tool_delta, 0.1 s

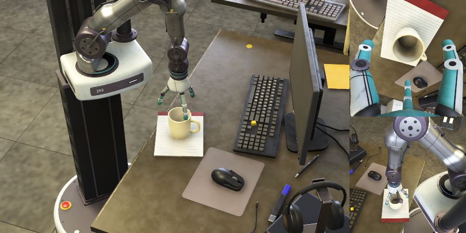R -6 1210 1420, 0 100 0, 98 0 -21, 119, tips 0 -69 123, 60 35 123, -60 34 123. Camera 1350, -1 67 75, 100 2 0

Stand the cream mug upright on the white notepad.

R500500472500500500500t500500500i500500500m500500500
